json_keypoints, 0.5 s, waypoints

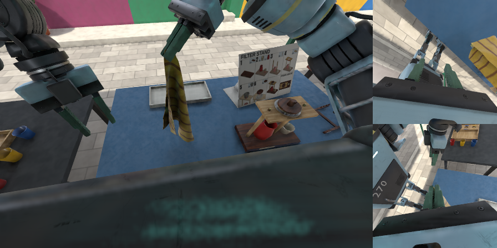R 423 -18 451, -34 68 -64, 89 45 1, 2. L 328 172 346, -30 -16 -94, 50 -87 -1, 50. Base. Camera 126 -12 596, 56 -9 -83, -16 -99 0
{"right": {"points": [464.1, -99.7, 528.5, 413.4, -22.5, 451.1, 433.0, -12.6, 451.3]}, "left": {"points": [364.5, 191.2, 458.7, 345.6, 142.2, 345.3, 311.1, 202.7, 346.3]}, "base": [0.0, 0.0, 0.000]}

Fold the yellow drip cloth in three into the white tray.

{"right": {"points": [464.1, -99.7, 528.6, 414.1, -22.2, 451.2, 432.3, -13.0, 451.3]}, "base": [0.2, -0.1, 0.000]}
